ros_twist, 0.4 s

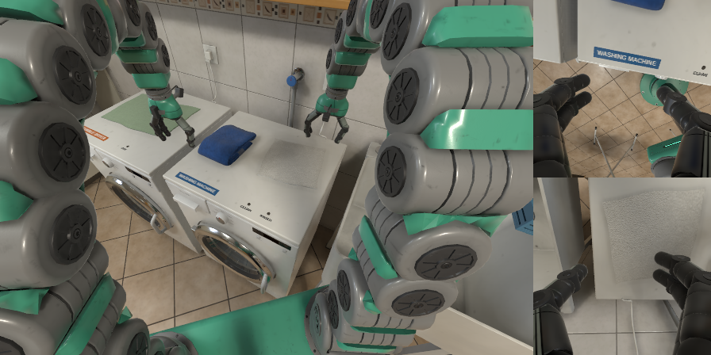R 547 -340 193, 5 3 -100, 58 81 5, 78, tips 0 -50 146, 12 45 147, -12 45 147. L 607 125 220, 6 2 -100, -58 -81 -5, 78, tips 0 50 146, 12 -45 147, -12 -45 147. Camera 26 -19 639, 64 -16 -75, -24 -97 0

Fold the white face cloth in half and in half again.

right_twist: {linear: {x: 0.010, y: -0.014, z: -0.047}, angular: {x: 0.05, y: -0.08, z: -0.71}}
right_gripper: {position: 0.062}
right_thumb: {thumb_x: 0.000, thumb_y: 0.003, thumb_z: 0.000}
right_index: {index_x: 0.000, index_y: -0.001, index_z: 0.000}
right_middle: {middle_x: 0.000, middle_y: -0.001, middle_z: 0.000}
left_twist: {linear: {x: 0.032, y: -0.151, z: -0.061}, angular: {x: 0.03, y: -0.08, z: -0.71}}
left_gripper: {position: 0.062}
left_thumb: {thumb_x: 0.000, thumb_y: -0.004, thumb_z: 0.000}
left_index: {index_x: 0.000, index_y: 0.001, index_z: 0.000}
left_middle: {middle_x: 0.000, middle_y: 0.001, middle_z: 0.000}
